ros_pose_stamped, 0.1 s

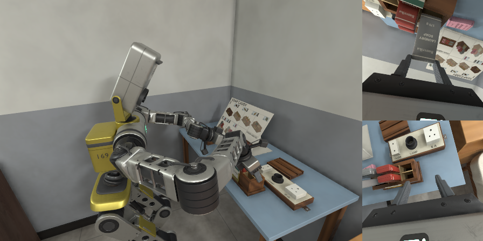R 522 -237 151, 49 8 -87, 9 -99 -4, 62. L 518 -50 203, 90 7 -43, -11 99 -7, 55. Base. Camera 142 -724 628, 17 91 -38, 98 -21 -5
right_pose: {position: {x: 0.5221, y: -0.2365, z: 0.1510}, orientation: {x: -0.965, y: -0.039, z: -0.257, w: 0.033}}
right_gripper: {position: 0.0623}
left_pose: {position: {x: 0.5175, y: -0.0505, z: 0.2028}, orientation: {x: -0.064, y: 0.842, z: -0.001, w: 0.536}}
left_gripper: {position: 0.0553}
base: {forward: 0.0000, left: 0.0000, turn_left: 0.000}

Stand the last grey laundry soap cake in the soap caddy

right_pose: {position: {x: 0.5220, y: -0.2365, z: 0.1510}, orientation: {x: -0.965, y: -0.039, z: -0.257, w: 0.032}}
left_pose: {position: {x: 0.5148, y: -0.0503, z: 0.1978}, orientation: {x: -0.060, y: 0.842, z: -0.004, w: 0.536}}
left_gripper: {position: 0.0434}
